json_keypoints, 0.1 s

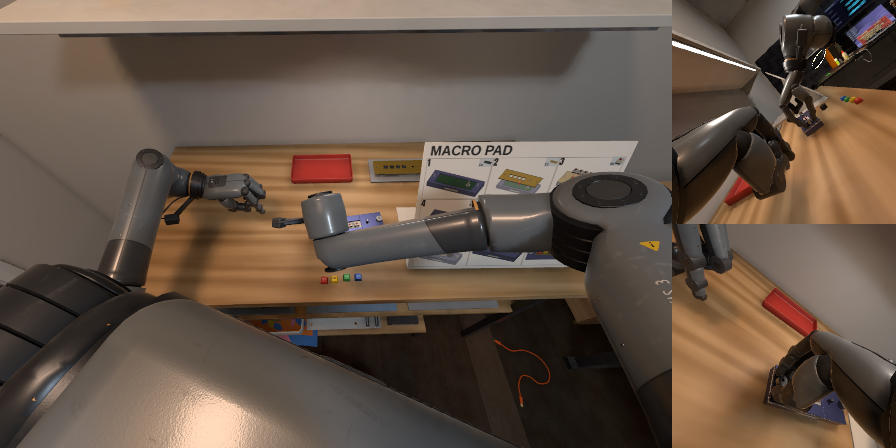R 446 192 41, -1 0 -100, 95 31 -1, 14, tips 17 32 123, 25 62 125, 6 63 125, -13 42 58. L 420 359 66, 25 -47 -85, -40 75 -53, 0, tips 23 -44 81, 23 -47 124, 6 -44 75, -13 -41 67. Head 22 56. Camera 116 27 595, 52 21 -83, 37 -93 0
{"right": {"points": [446.4, 191.5, 161.5, 429.3, 186.5, 41.6, 462.1, 197.1, 41.4], "thumb": [16.8, 31.5, 123.4], "index": [24.9, 62.1, 124.8], "middle": [5.6, 62.9, 124.6], "ring": [-13.4, 41.6, 57.9]}, "left": {"points": [389.7, 415.2, 167.5, 415.9, 366.7, 60.4, 423.9, 351.7, 71.0], "thumb": [23.2, -44.1, 80.6], "index": [23.5, -46.9, 123.7], "middle": [5.6, -44.0, 74.6], "ring": [-13.1, -40.6, 66.9]}, "head": [0.382, 0.978]}

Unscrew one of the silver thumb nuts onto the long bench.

{"right": {"points": [445.9, 193.3, 161.3, 428.1, 192.2, 41.4, 462.9, 193.3, 41.3], "thumb": [16.8, 31.3, 123.4], "index": [24.7, 62.2, 124.7], "middle": [5.6, 61.9, 124.6], "ring": [-13.5, 41.6, 58.4]}, "left": {"points": [389.7, 414.9, 167.5, 415.9, 366.4, 60.4, 424.0, 351.5, 71.1], "thumb": [23.4, -43.8, 80.6], "index": [23.7, -46.3, 123.5], "middle": [5.6, -43.6, 75.2], "ring": [-13.2, -40.6, 66.8]}}
